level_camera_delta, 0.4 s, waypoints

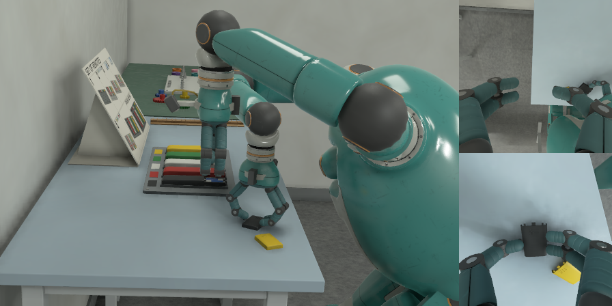R 87 531 1238, 0 100 0, 91 0 -42, 32, tips 0 -26 129, 12 23 130, -12 23 130. L -12 336 999, 0 100 0, -5 0 100, 47, tips 0 33 130, 12 -31 131, -12 -32 131. Base. Camera 537, 2 29 96, 100 -6 0

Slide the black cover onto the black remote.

R500490500500501500485t500505498i500496499m500496499 L501500500500500500501t500499500i500499501m500500501 B500500500
